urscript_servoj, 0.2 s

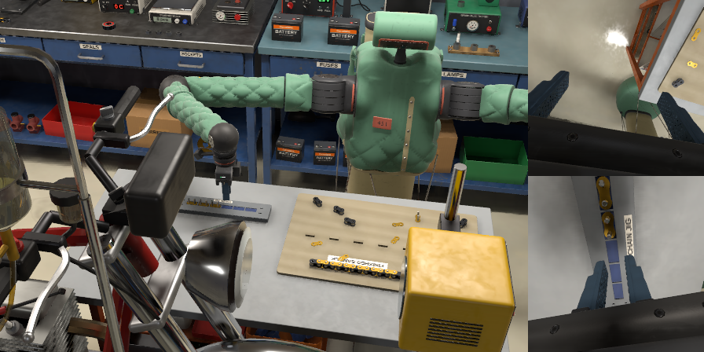R joints 108 85 -94 119 -82 101 -58, 580 -527 70, 0 0 -100, -100 -5 0, 23. L joints 115 65 -83 106 110 -115 45, 647 425 279, 0 0 -100, 0 -100 0, 110. Torso joints 482. Base. Camera 2142 -201 1342, -79 -11 -60, -12 99 -1
servoj([1.8919, 1.4783, -1.6420, 2.0801, -1.4275, 1.7693, -1.0085]) # right
rq_move(202) # right
servoj([2.0118, 1.1432, -1.4478, 1.8472, 1.9130, -2.0109, 0.7927]) # left
rq_move(0) # left
set_torso([0.482])
set_base([0.000, 0.000, 0.0000])

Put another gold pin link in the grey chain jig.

servoj([1.8733, 1.4239, -1.6193, 2.1327, -1.4031, 1.7572, -1.0264]) # right
rq_move(209) # right
set_base([0.000, 0.000, 0.0001])
